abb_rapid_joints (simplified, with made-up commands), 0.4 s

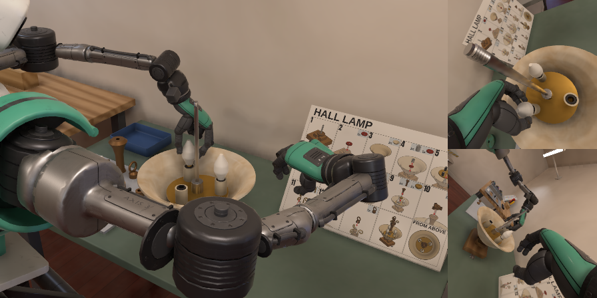R joints 83 83 -82 86 160 -69 -108, 491 -340 992, 34 47 -81, 0 86 50, 28, tips 15 25 124, 24 68 125, 6 69 125, -10 40 66, -21 39 60. L joints 96 25 -91 91 77 -70 31, 516 -15 924, -21 16 -97, -77 58 26, 29, tips 16 -25 124, 24 -70 126, 6 -69 125, -10 -40 60, -21 -40 54. Torso joints 237. Base. Camera -200 -813 1504, 64 61 -47, 69 -72 1
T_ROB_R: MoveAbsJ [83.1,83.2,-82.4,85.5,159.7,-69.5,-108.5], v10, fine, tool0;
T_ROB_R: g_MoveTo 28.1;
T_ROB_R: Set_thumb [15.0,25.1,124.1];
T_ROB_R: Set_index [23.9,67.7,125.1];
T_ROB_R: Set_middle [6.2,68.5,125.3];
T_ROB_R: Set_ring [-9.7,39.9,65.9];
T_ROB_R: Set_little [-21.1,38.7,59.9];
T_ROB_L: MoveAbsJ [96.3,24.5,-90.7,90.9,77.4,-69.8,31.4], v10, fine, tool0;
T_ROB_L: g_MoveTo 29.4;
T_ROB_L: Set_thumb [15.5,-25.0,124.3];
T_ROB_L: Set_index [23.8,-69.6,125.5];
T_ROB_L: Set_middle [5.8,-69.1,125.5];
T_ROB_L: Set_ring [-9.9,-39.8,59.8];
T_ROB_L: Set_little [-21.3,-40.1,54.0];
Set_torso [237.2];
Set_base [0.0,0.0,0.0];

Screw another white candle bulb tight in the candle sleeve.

T_ROB_R: MoveAbsJ [83.1,83.2,-82.3,85.5,159.7,-69.5,-108.4], v10, fine, tool0;
T_ROB_R: g_MoveTo 28.5;
T_ROB_R: Set_thumb [15.1,24.9,124.1];
T_ROB_R: Set_index [23.9,67.3,125.0];
T_ROB_R: Set_middle [6.2,68.6,125.3];
T_ROB_R: Set_ring [-9.7,39.9,65.8];
T_ROB_R: Set_little [-20.8,38.6,60.0];
T_ROB_L: MoveAbsJ [86.6,30.2,-81.0,86.9,98.9,-61.7,-32.0], v100, fine, tool0;
T_ROB_L: g_MoveTo 13.2;
T_ROB_L: Set_thumb [16.3,-35.5,121.4];
T_ROB_L: Set_index [22.8,-62.2,124.3];
T_ROB_L: Set_middle [5.8,-61.9,123.3];
T_ROB_L: Set_ring [-9.9,-40.8,56.8];
T_ROB_L: Set_little [-21.3,-41.1,52.0];
Set_base [-0.1,0.0,0.0];
